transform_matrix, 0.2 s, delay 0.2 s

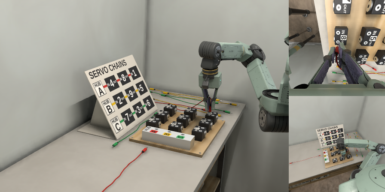R 490 32 119, -6 -16 -99, 100 0 -6, 9. Base. Camera 175 1448 604, 38 -87 -30, -91 -41 3
matrix: -0.006 0.998 -0.058 0.490 0.988 -0.003 -0.158 0.032 -0.157 -0.058 -0.986 0.119; gripper: 0.009
base: 0.000 0.000 0.000

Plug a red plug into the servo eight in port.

matrix: -0.006 0.998 -0.057 0.490 0.988 -0.003 -0.154 0.064 -0.154 -0.058 -0.986 0.108; gripper: 0.004
